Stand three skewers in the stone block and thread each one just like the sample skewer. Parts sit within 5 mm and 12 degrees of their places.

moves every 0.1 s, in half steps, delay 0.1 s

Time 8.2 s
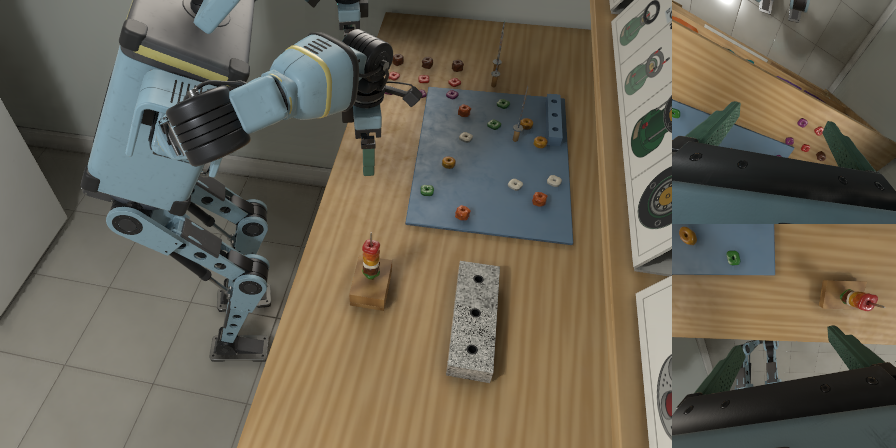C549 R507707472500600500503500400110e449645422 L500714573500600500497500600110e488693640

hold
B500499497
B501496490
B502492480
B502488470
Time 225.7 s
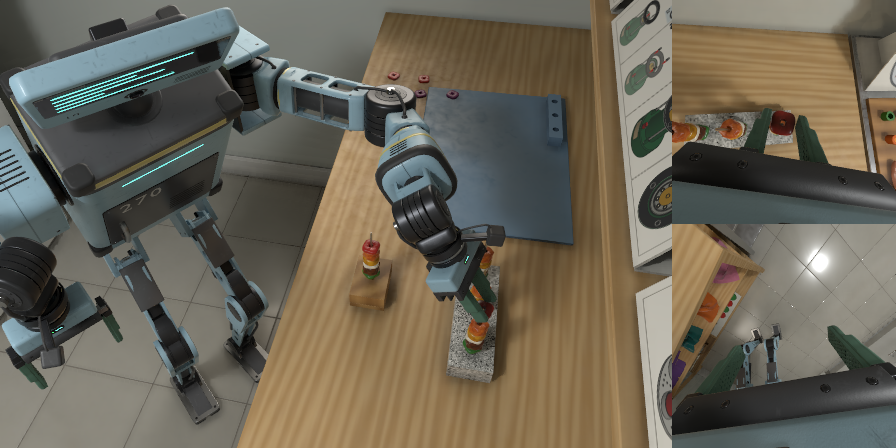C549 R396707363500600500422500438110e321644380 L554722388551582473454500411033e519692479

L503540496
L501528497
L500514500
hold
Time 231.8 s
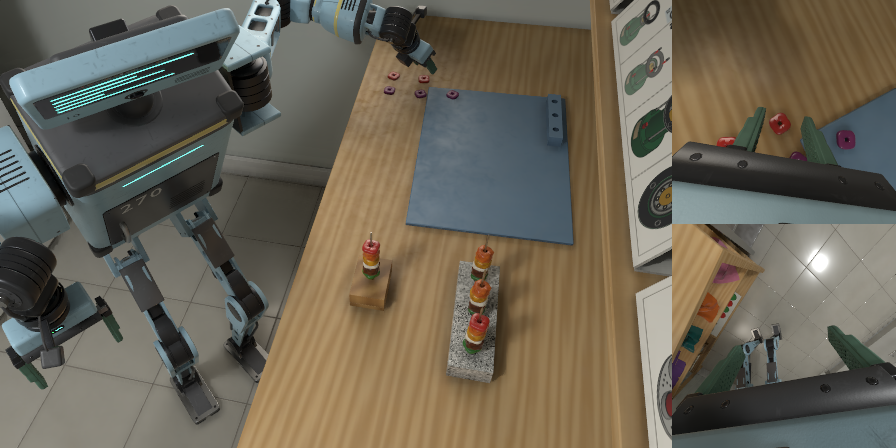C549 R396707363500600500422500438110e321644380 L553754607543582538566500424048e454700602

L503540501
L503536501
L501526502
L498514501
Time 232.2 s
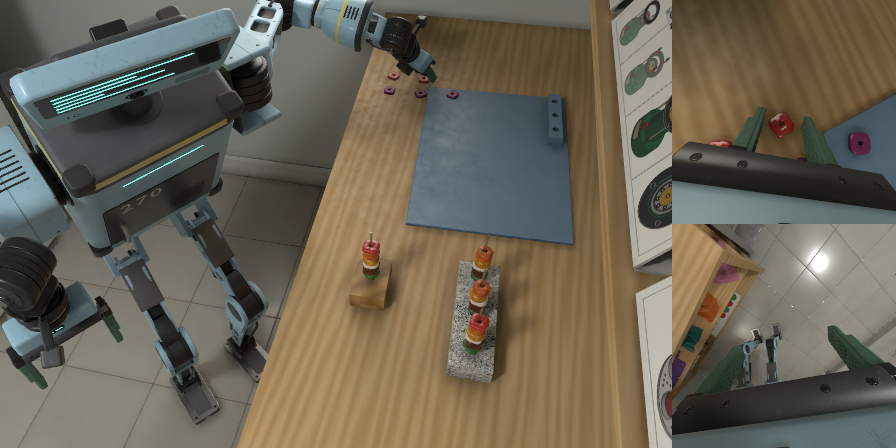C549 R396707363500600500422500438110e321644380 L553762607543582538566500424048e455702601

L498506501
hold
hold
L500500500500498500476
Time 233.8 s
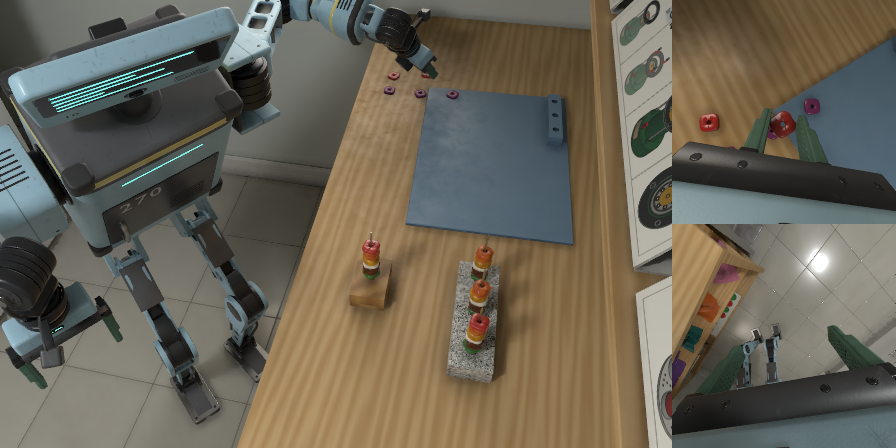C549 R396707363500600500422500438110e321644380 L553745587548582532555500417033e456697601

L505468394500518500500e541492493
L505472390498518501500e547494492
L503478391498520501500e551498490
L503478395500520500500e557496484
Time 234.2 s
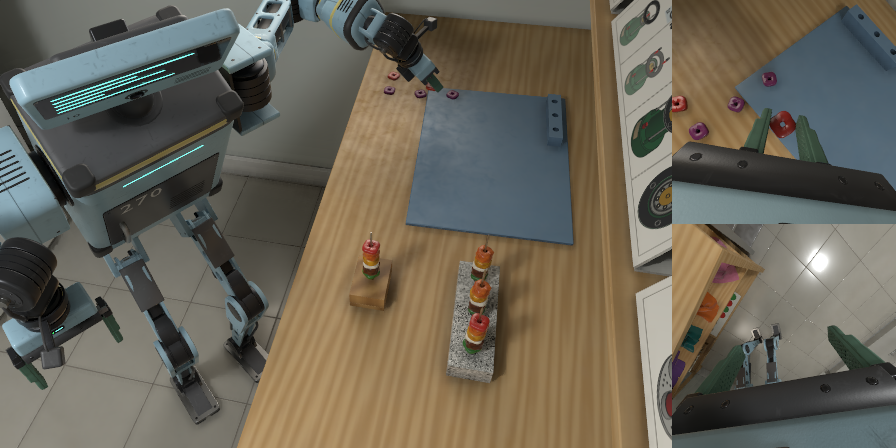C549 R396707363500600500422500438110e321644380 L554737561552582523540500409033e467695599

L506478396500518500500e562496482
L506478394500518500500e571498475
L505478394500518500500e574498469
L503480391500520500500e576500464
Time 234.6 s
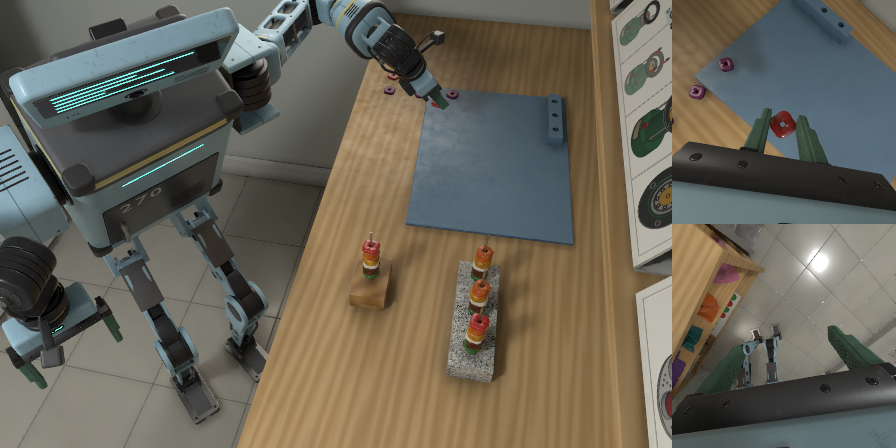C549 R396707363500600500422500438110e321644380 L554733538555582516527500404033e482694594

L502478389500520500500e580500455
L499478388498518501500e581502448
L499480388498518501500
L500482390500520500500
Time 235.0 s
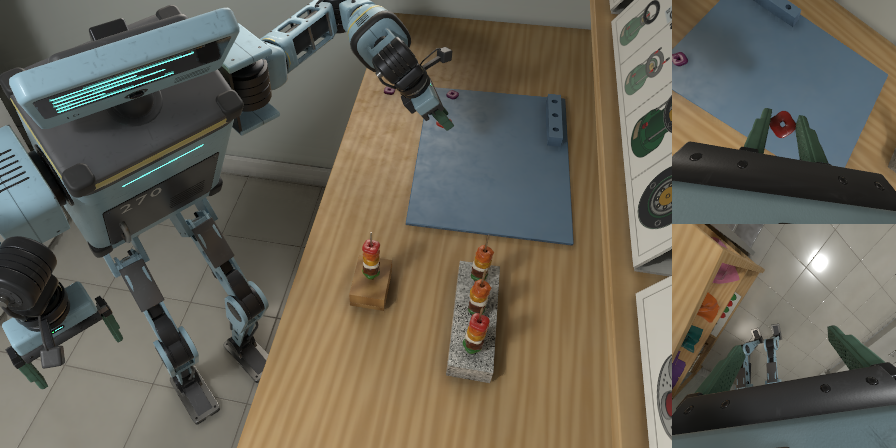C549 R396707363500600500422500438110e321645380 L554728513557582507513500401033e500694582

L502484389500520500500
L504486388500520500500
L506484387500520500500
L506480389499518498500
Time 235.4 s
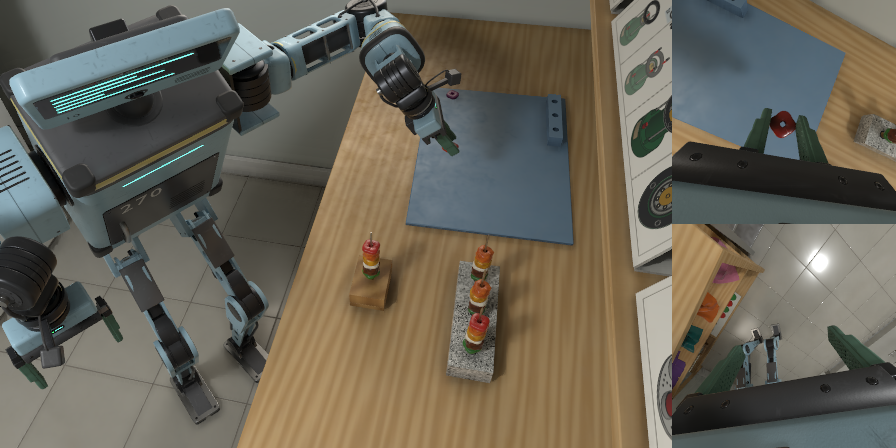C549 R396707363500600500422500438110e321644380 L555724488557582499498500400033e515695564

L503480391499518498500
L501480392500518500500e543494413
L502480389500520500500e536490408
L506482387499520498500e529490411
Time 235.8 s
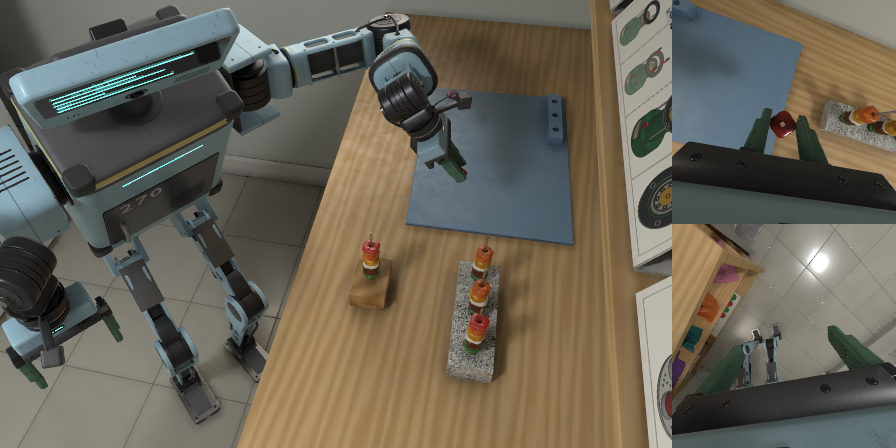C549 R396707363500600500422500438110e321644380 L555720464556582491484500401033e525694544

L504488393499520498500
L500486394497518499500
L500488390498518501500
L503486386500520500500
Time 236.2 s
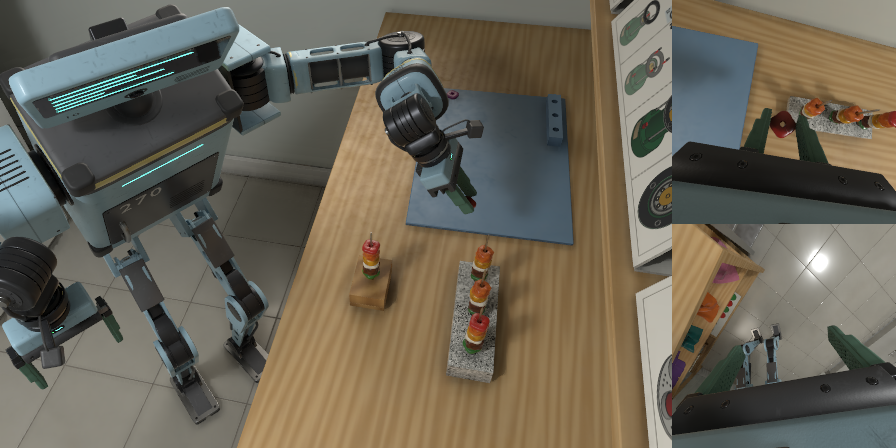C549 R396707363500600500422500438110e321644380 L555717440554582483470500405033e529693524

L504490388499520498500
L506494394499518498500
L510498405499516498500
L511500420497514499500
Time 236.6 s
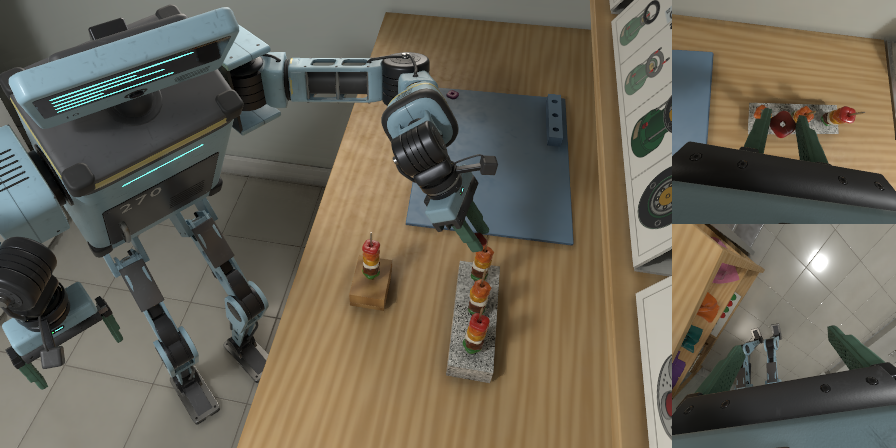C549 R396707363500600500422500438110e321644380 L556716417552582476457500410033e528692504

L511502443
L510504466500504500500
L506504486
hold
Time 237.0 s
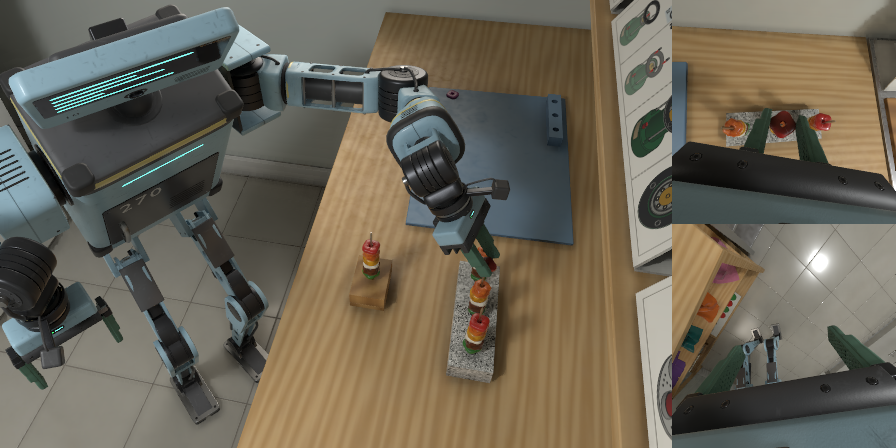C549 R396707363500600500422500438110e321644380 L558716408550582474454500411033e526692497

L500500500
hold
L500500500
L501504502
L501508502e501496506
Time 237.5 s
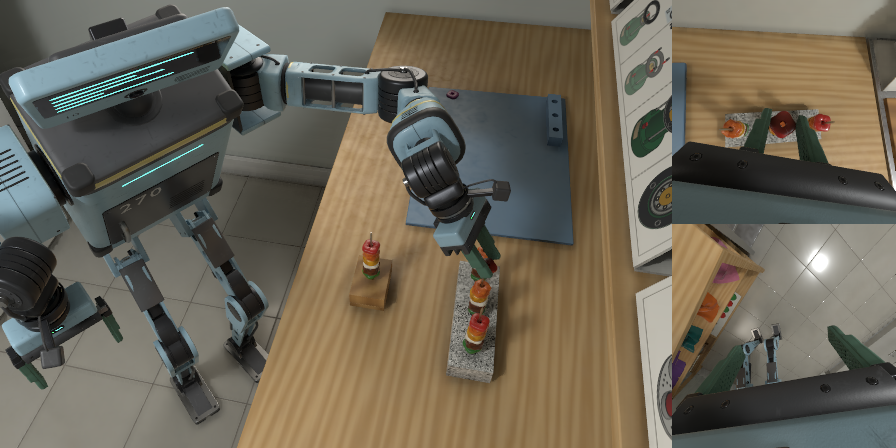C549 R396707363500600500422500438110e321644380 L558717408551582473454500411033e526692497

L500514500
L500520500
L500534500
L500540500
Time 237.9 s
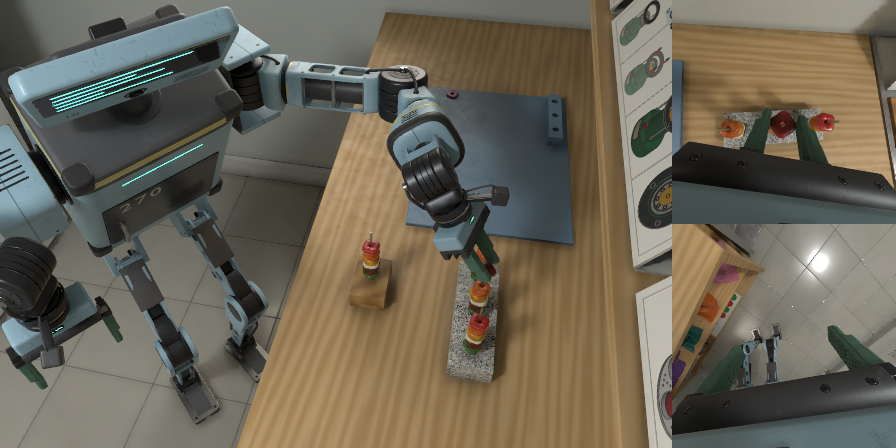C549 R396707363500600500422500438110e321644380 L558721408551582474454500411033e526693498

L500540500
L501538502
L503526501
L501514502
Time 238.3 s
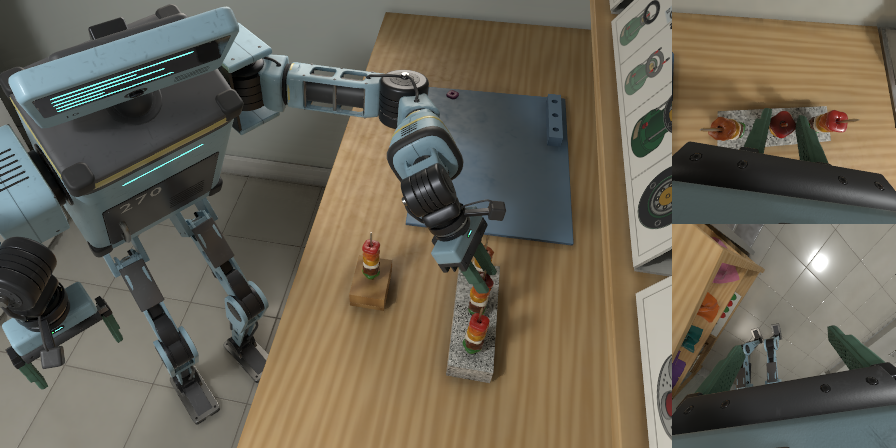C549 R396707363500600500422500438110e321644380 L559729408551582473454500411033e527697499

hold
hold
L500500500500500500515
hold
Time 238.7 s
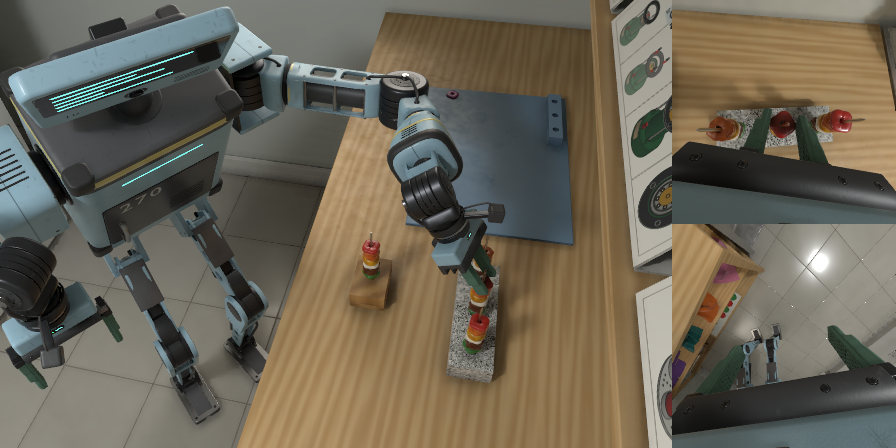C549 R396707363500600500422500438110e321644380 L558730408551582473454500411033e527697499

hold
hold
hold
L490496507
L479490515
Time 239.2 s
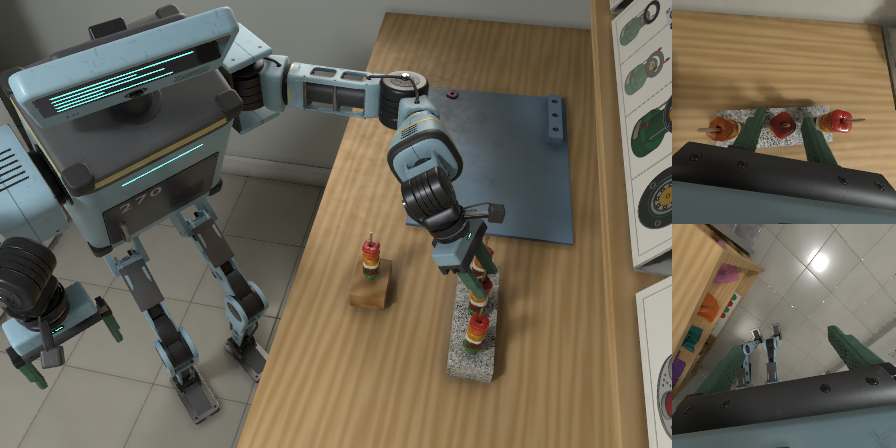C549 R396707363500600500422500438110e321644380 L559730408551582473454500411048e527697499

L472482532500502500500
L472478555500504500500
L481480577500508500500
L489486593500512500500
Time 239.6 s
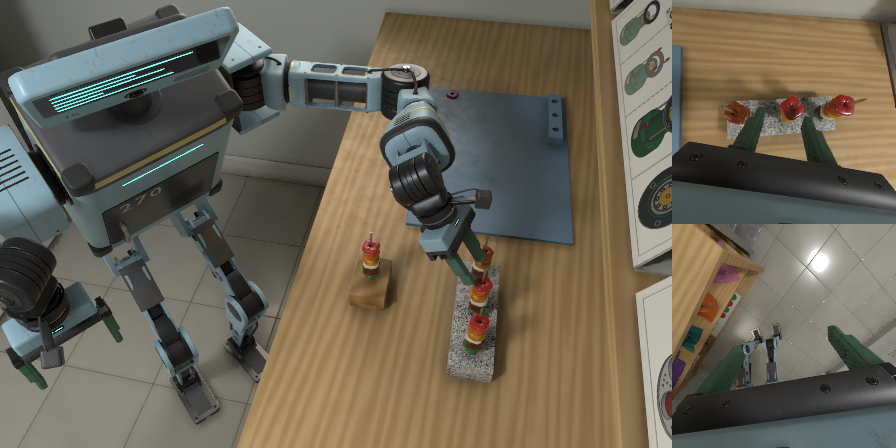C549 R396707363500600500422500438110e321644380 L552726417550582472452500413048e529696511

L494496604500514500500
L497502609501514502500
L499504608501516502500
L500502606500516500500
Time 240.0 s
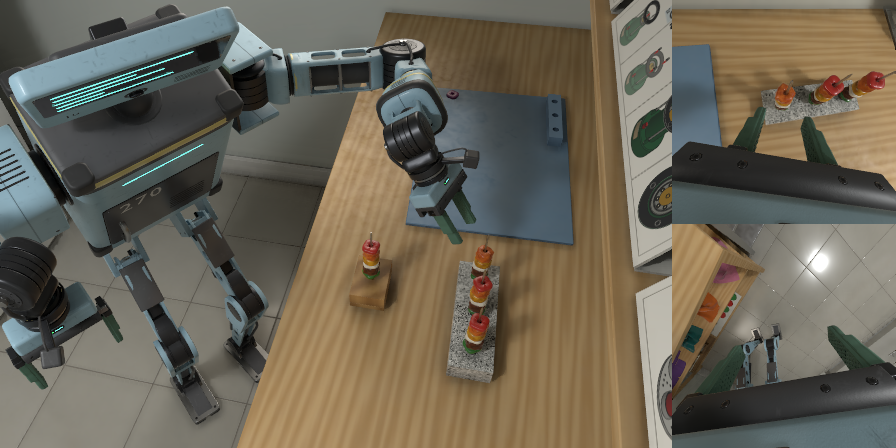C549 R396707363500600500422500438110e321644380 L551725440547582467443500418048e527697537

L502502606500514500500
L502506606501514502500
L501508607501516502500
L499508608501516502500
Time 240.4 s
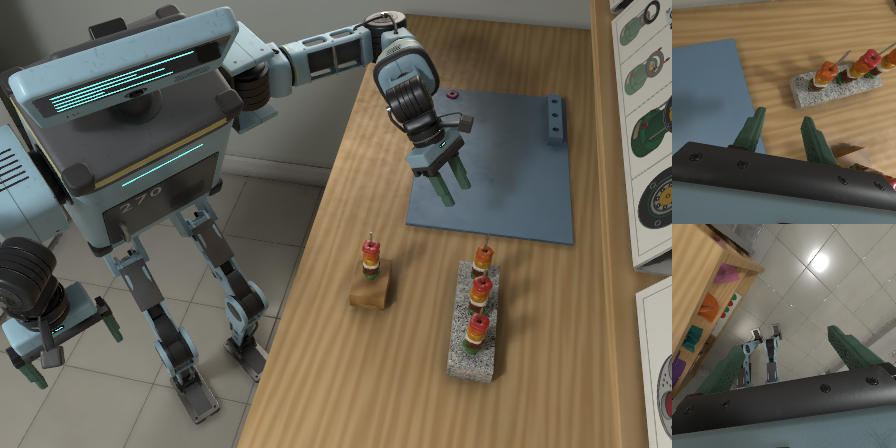C549 R396707363500600500422500438110e321644380 L552725461544582462435500424048e520696557

L498506606500514500500e425494596
L499504604500514500500
L499504604500516500500
L500508606501516502500
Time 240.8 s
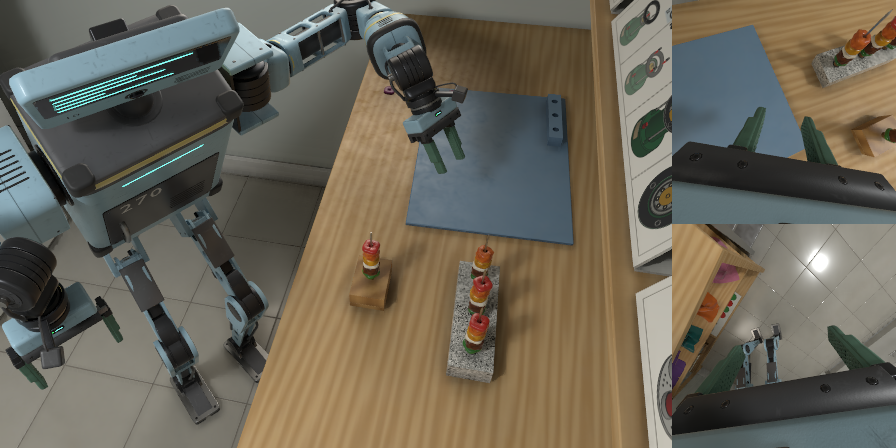C549 R396707363500600500422500438110e321644380 L552727487539582457425500433048e498693583

L500510606501514502500e417504558
L500510606500514500500e421508547
L496510603500516500500e425510538
L494512604500516500500e430514531
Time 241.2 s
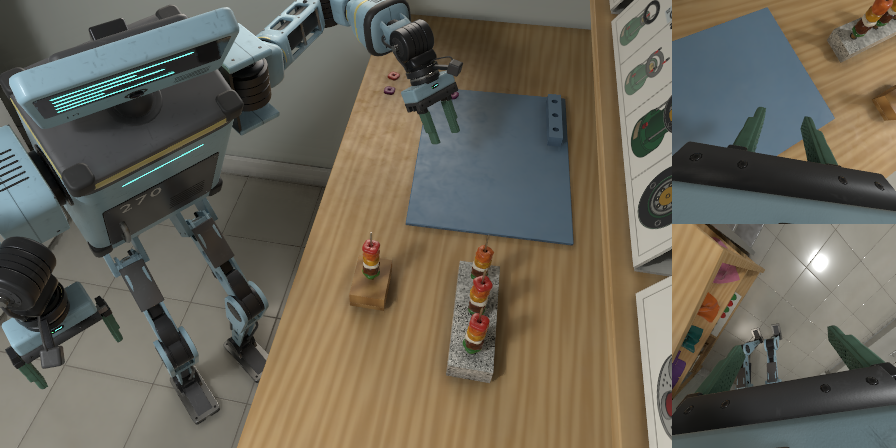C549 R396707363500600500422500438110e321645380 L551729510533582453419500442048e480694594

L493512605500514500500e433518527
L494512606502514499500e443518520
L494514606502516499500e451520514
L490514604501516502500e460522509
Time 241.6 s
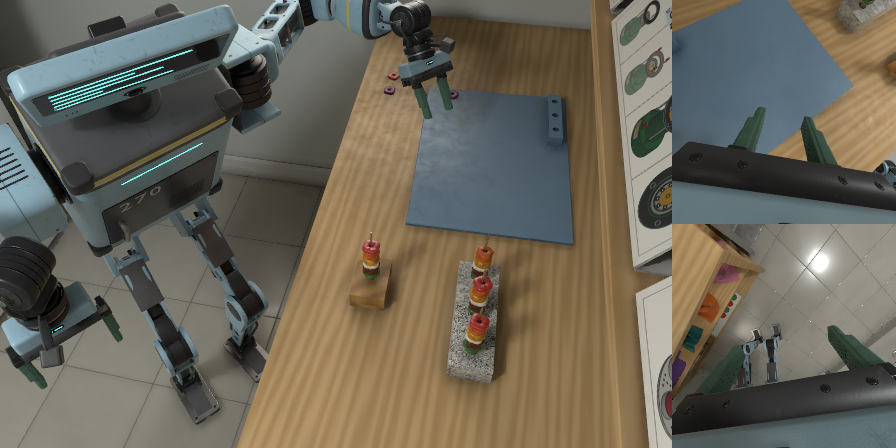C549 R396707363500600500422500438110e321644380 L550731534528582449413500452048e467699599

L485512602501516502500
L484514600502516499500
L481518599502514499500
L478518603500514500500e477514503
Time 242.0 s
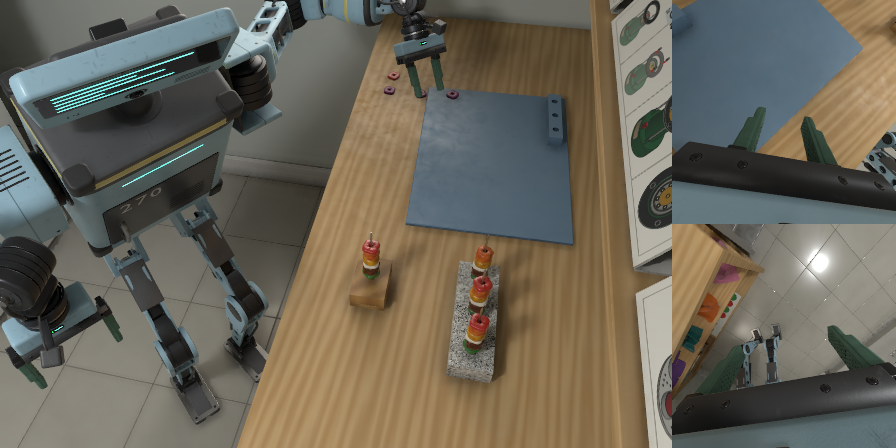C549 R396707363500600500422500438110e321644380 L547734556522582447407500462048e460702601

L476520604500514500500e485518501
L476522604500516500500
L474526603503516501500
L471528602503514501500
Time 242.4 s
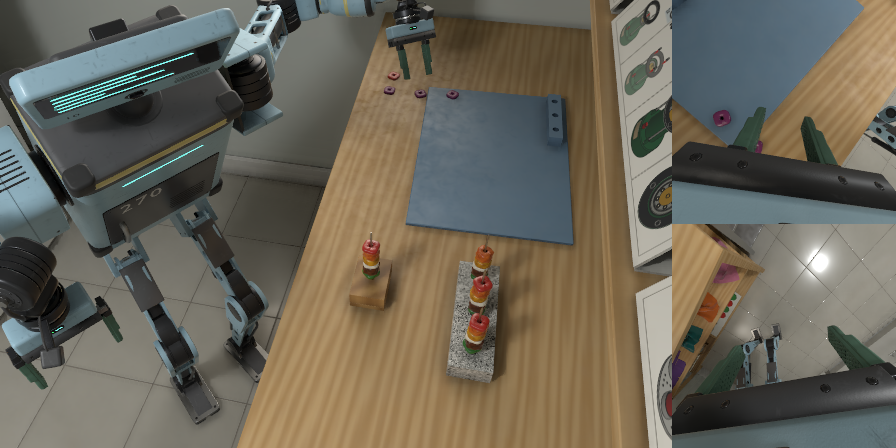C549 R396707363500600500422500438110e321644380 L542739579516581444404500473048e457704601

L468532601502514499500
L468538597500516500500e518510495
L469542585501514502500
L472542568503512501500
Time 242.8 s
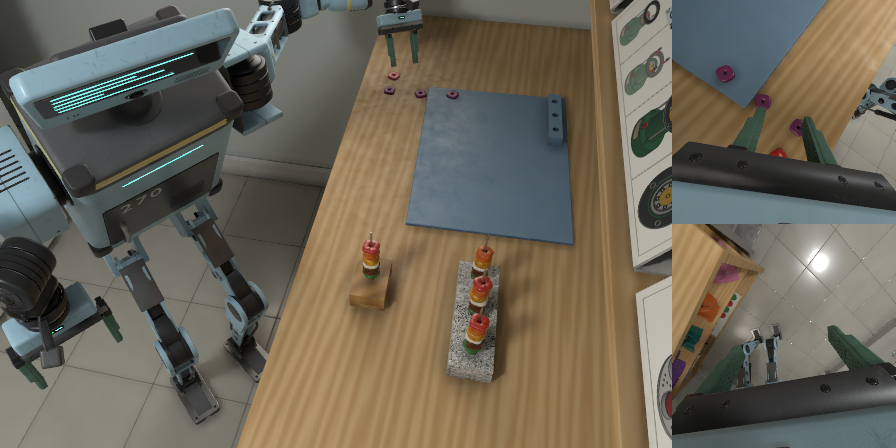C549 R396707363500600500422500438110e321645380 L535745598510581443402500483048e459705600

L481538546503508501500
L489534523503504501500
L497524508
L501510502500502500500
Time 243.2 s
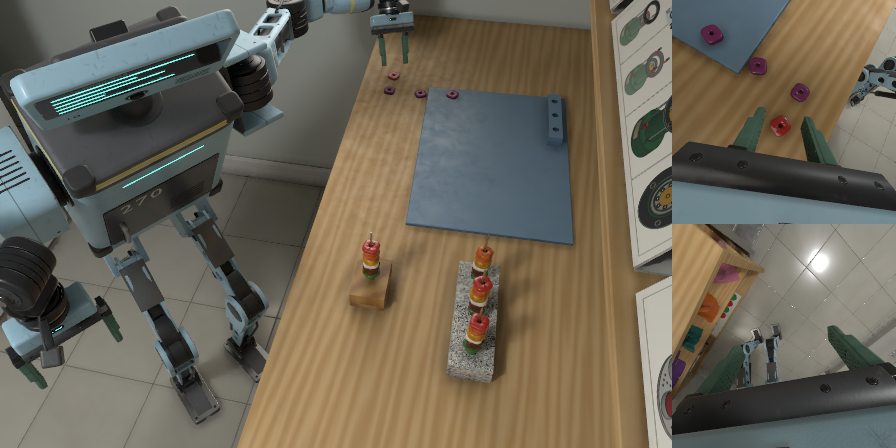C549 R396707363500600500422500438110e321645380 L531754609506582443401500489048e463707600

hold
hold
L500502500
L497514499502498499500
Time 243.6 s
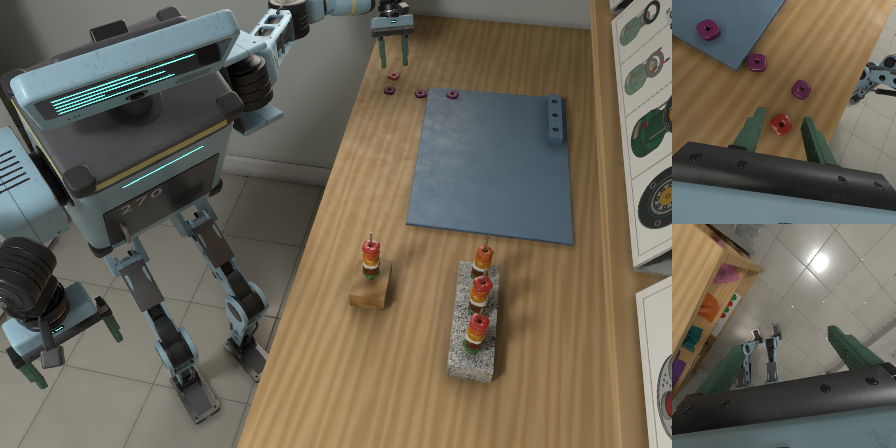C549 R396707363500600500422500438110e321645380 L531755609506581442401500490048e463707599

L496528497
L496534497500498500500
L498532496
L500520500
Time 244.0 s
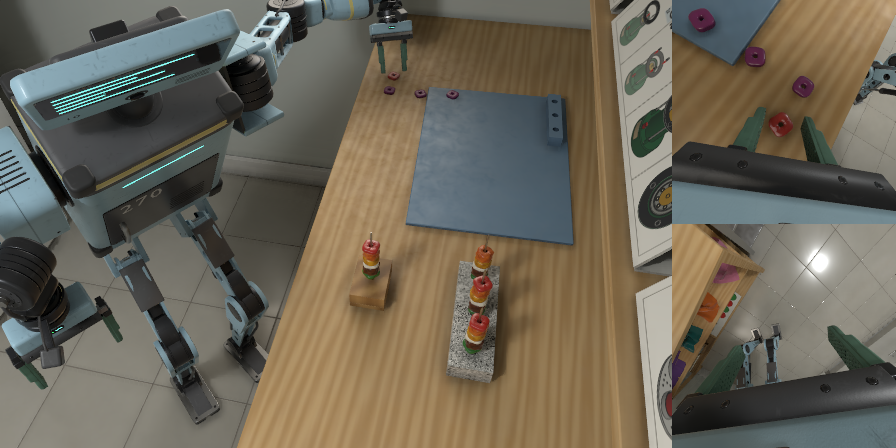C549 R396707363500600500422500438110e321645380 L530761609507582443401500488048e462710599

L499508503
hold
L500502500
L500502500500500500476
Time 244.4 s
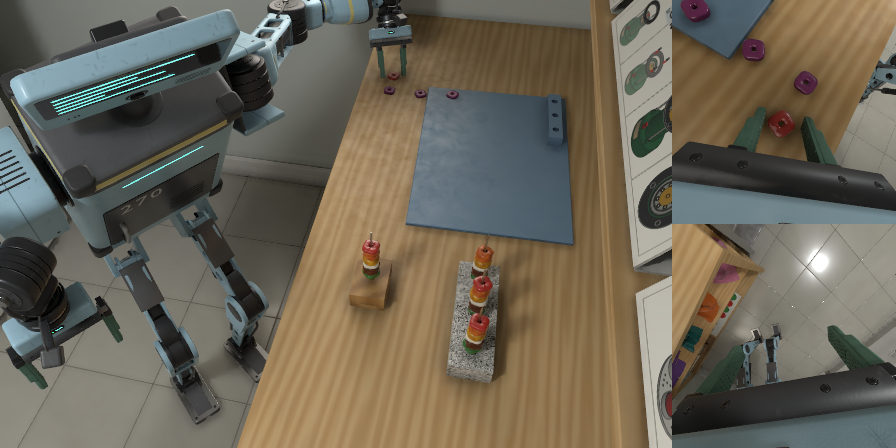C549 R396707363500600500422500438110e321645380 L530763609507582443401500488048e462711599

L500500500
hold
hold
L502498499
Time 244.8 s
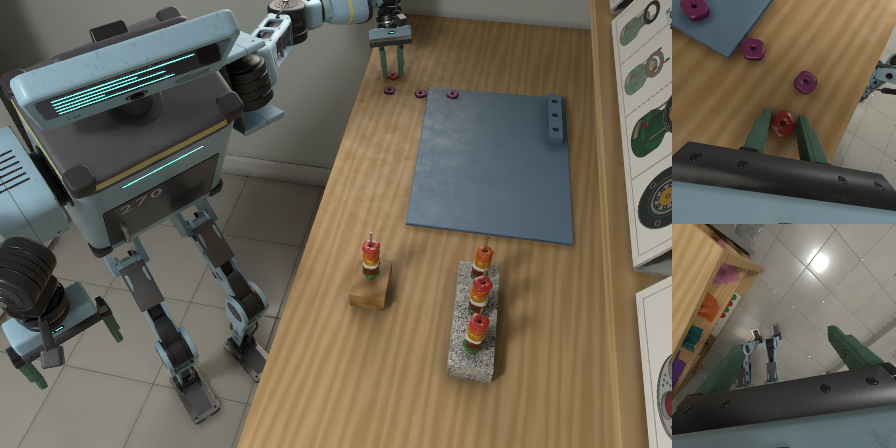C549 R396707363500600500422500438110e321645380 L530763609507582443401500488033e462711599

L503482496
L504464494500498500500
L508450485500494500500e487484505
L517440471500492500500e485482505
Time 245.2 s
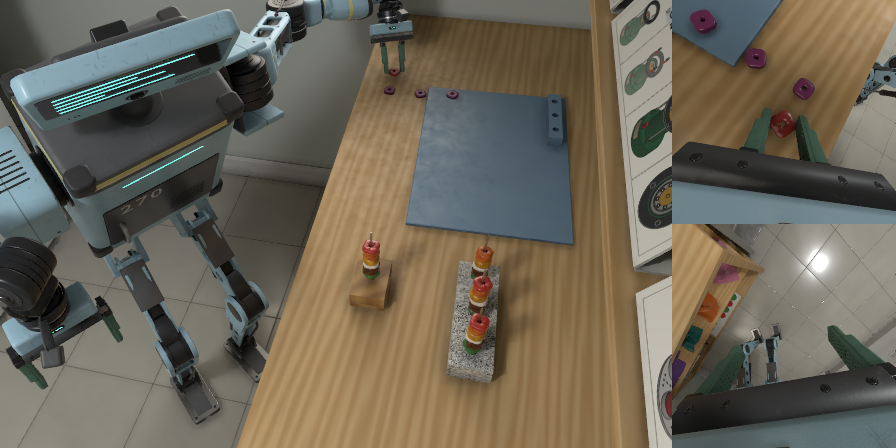C549 R396707363500600500422500438110e321644380 L531756607508582443401500486033e461708600

L530438449500488500500e487480505
L542440429500486500500e495486503
L544444419498484501500e501488502
L542450414498484501500e503490501
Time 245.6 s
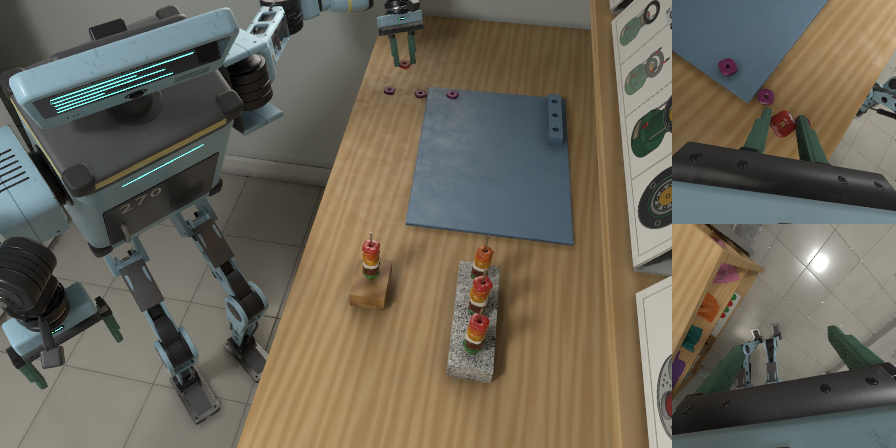C549 R396707363500600500422500438110e321644380 L538744596512582445402500478033e459705600

L540458410499484498500
L539464409499486498500
L539468404498486501500
L537468400498484501500e521492496
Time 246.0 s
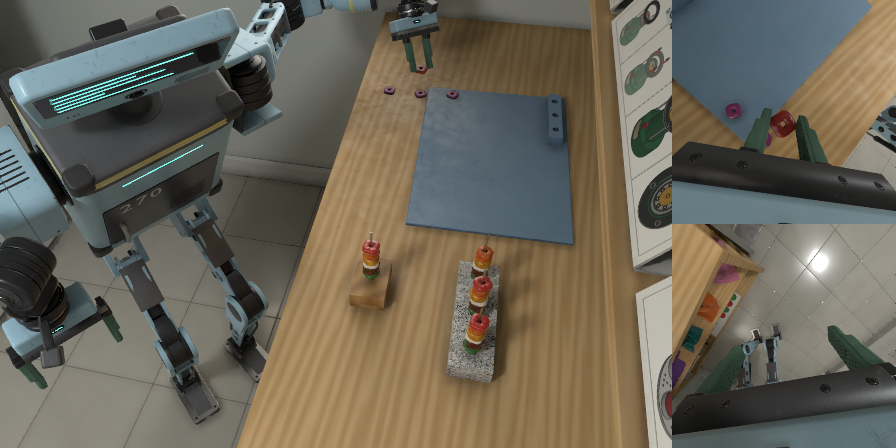C549 R396707363500600500422500438110e321644380 L548734573519582446406500465033e461701600

L530470400499484498500
L525470400499484498500
L524474401500484500500
L524478398500486500500e542484490
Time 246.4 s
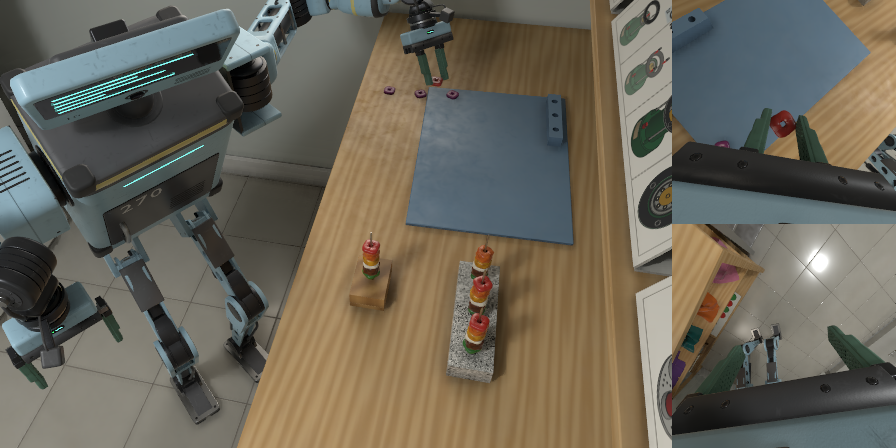C549 R396707363500600500422500438110e321645380 L554728551526582449411500454033e467697599

L526480397500486500500e549488486
L525480395499484498500e552484483
L521484395500484500500
L516484395498484501500
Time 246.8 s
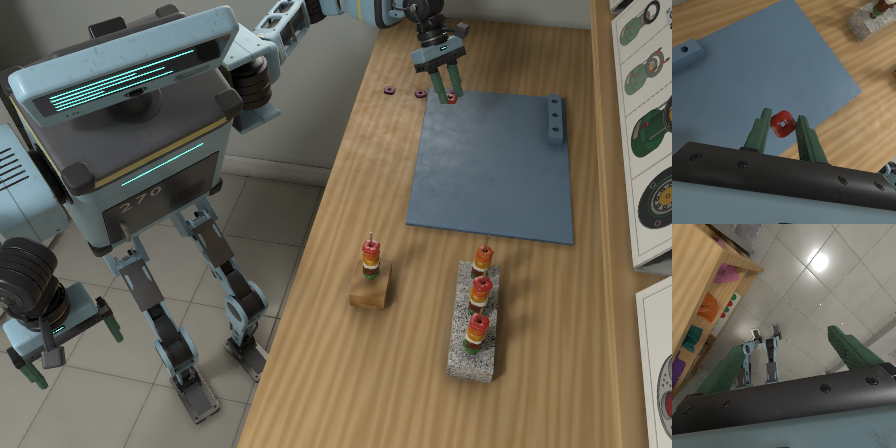C549 R396707363500600500422500438110e321644380 L559724527532582453417500444033e479693595

L515486396497484499500
L515486396499484498500e568492461
L513486397500486500500e575504453
L510488396500486500500
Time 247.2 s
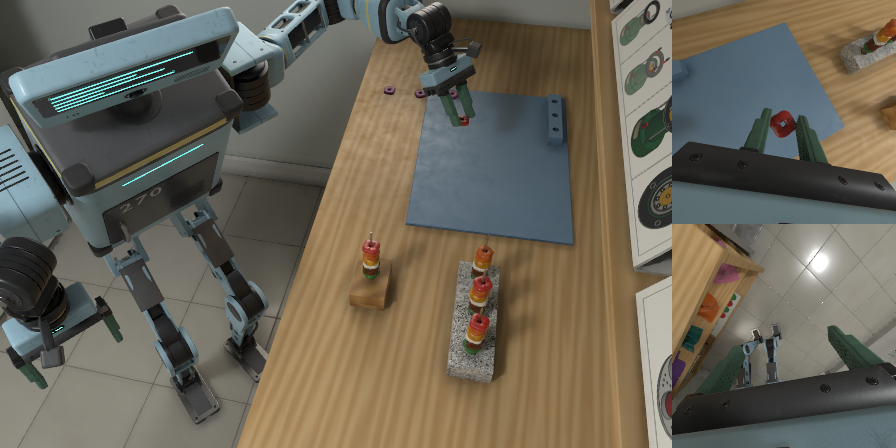C549 R396707363500600500422500438110e321644380 L562721507536582456423500436033e489691589

L510486396499484498500
L507486395500484500500
L502484398500484500500
L499488402500484500500
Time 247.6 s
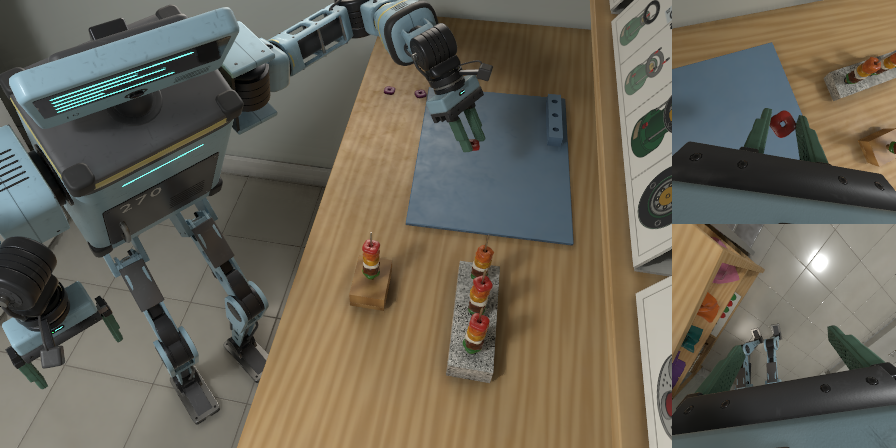C549 R396707363500600500422500438110e321644380 L563718481542582461432500427033e510693571

L499490404500484500500
L499492402500484500500
L496492399499486498500
L492492392499486498500e544506388
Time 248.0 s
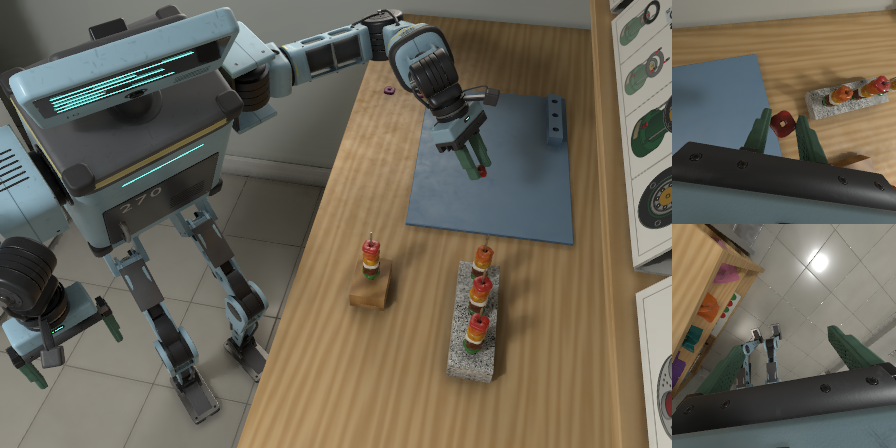C549 R396707363500600500422500438110e321644380 L563716462545582466440500420033e520695556

L492494392500484500500e536500385
L496496394500484500500
L498498407499488498500
L499498420499490498500
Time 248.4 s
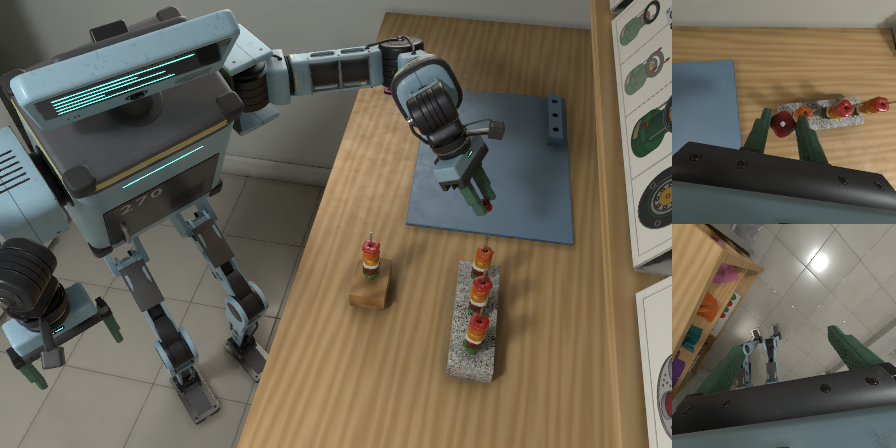C549 R396707363500600500422500438110e321645380 L561715437549582471450500413033e529696525

L504504442500492500500
L508506462
L506504481
hold
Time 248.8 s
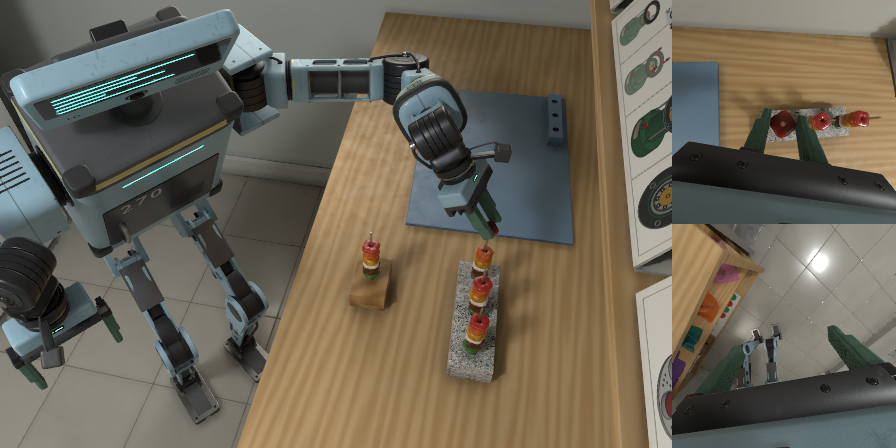C549 R396707363500600500422500438110e321645380 L562716427550582473454500411033e529696515

hold
hold
L501504502
L501510502
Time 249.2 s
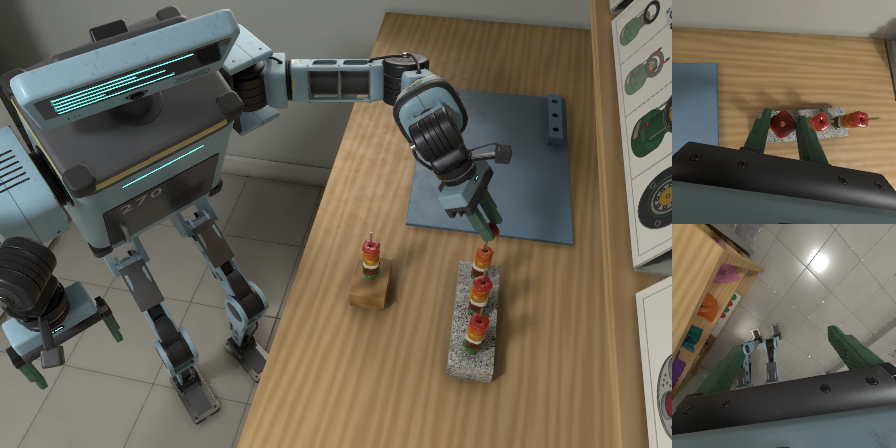C549 R396707363500600500422500438110e321645380 L562716427550582473453500412033e529697515

L501516502
L498522501
L498532501
L499538503
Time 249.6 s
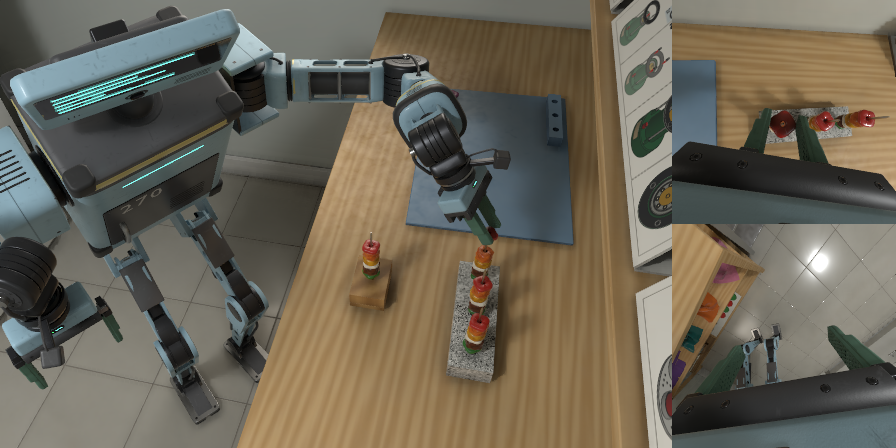C549 R396707363500600500422500438110e321645380 L562721428551582473453500412033e529699516

L499540503
L499540503
L499528503
L500514500
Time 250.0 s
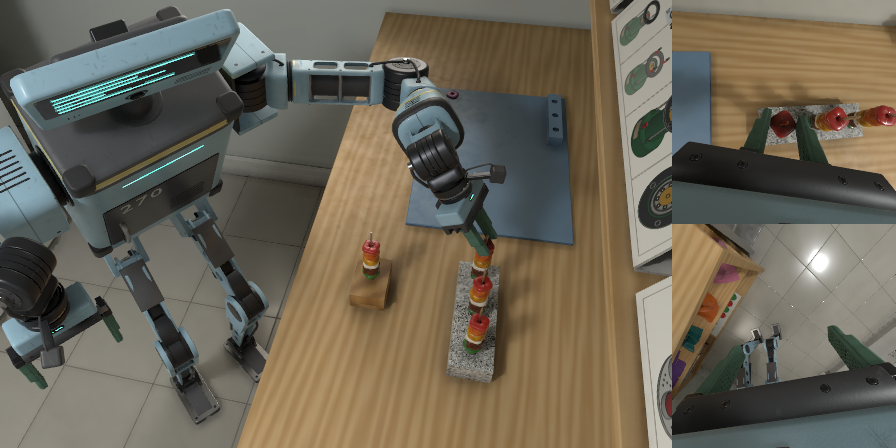C549 R396707363500600500422500438110e321645380 L562729428550582473453500412033e529701518

L499506498
hold
hold
L500500500500500500515
hold
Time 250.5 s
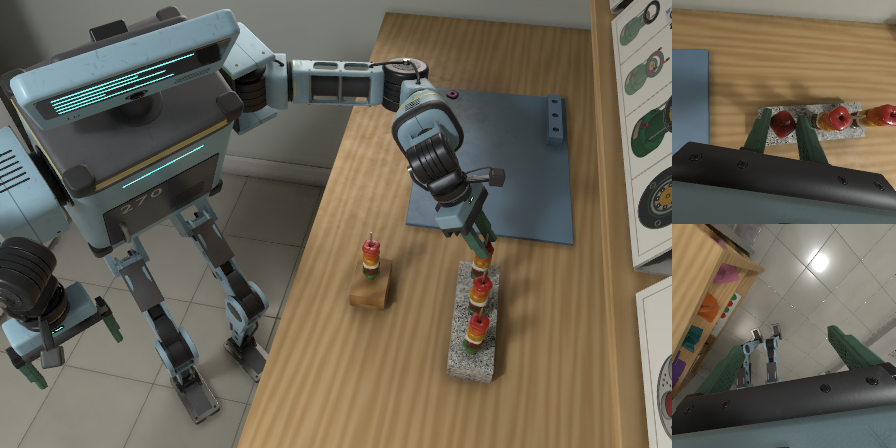C549 R396707363500600500422500438110e321645380 L562730428550582473453500412033e529702518

hold
hold
hold
L491496505
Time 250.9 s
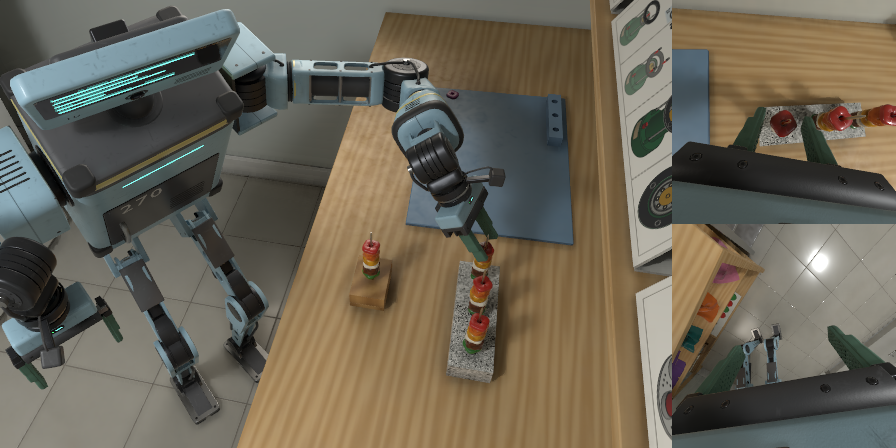C549 R396707363500600500422500438110e321645380 L562730428550582473453500412048e529702518

L478492509
L466482517
L456474524
L446464530
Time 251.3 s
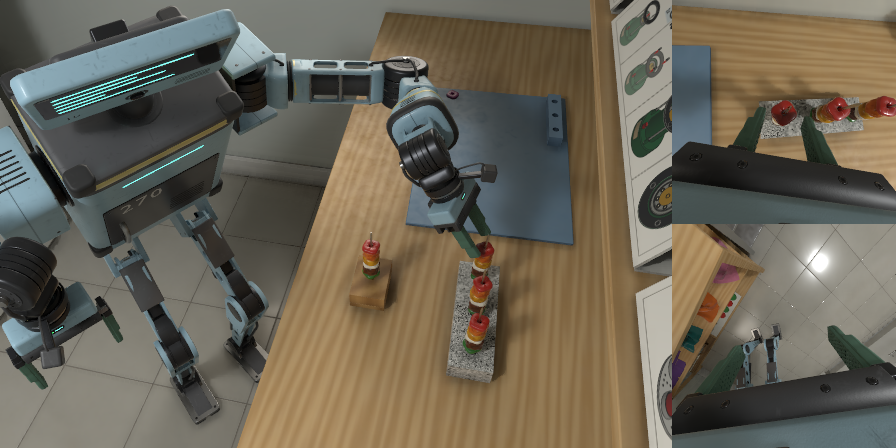C549 R396707363500600500422500438110e321645380 L557727431551582473453500412048e529701521

L438456532e499478521
L436448533e499472516
L439446531
L452448524
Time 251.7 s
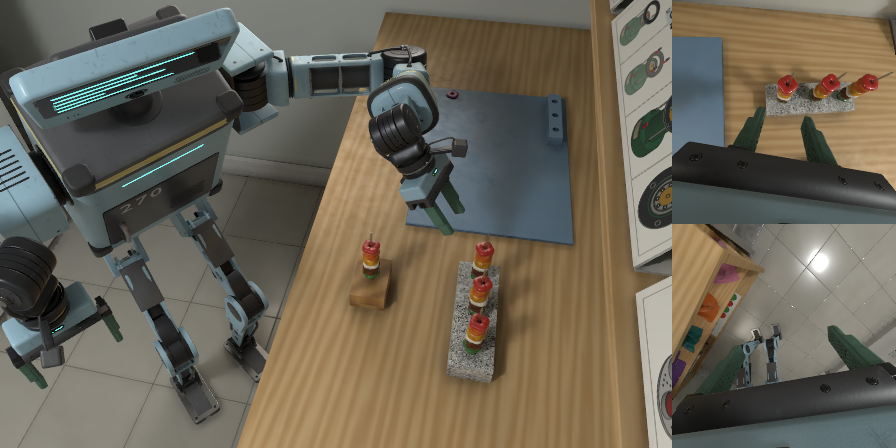C549 R396707363500600500422500438110e321645380 L543717438551582473453500412048e529696525

L463454516
L476466510
L486476507
hold
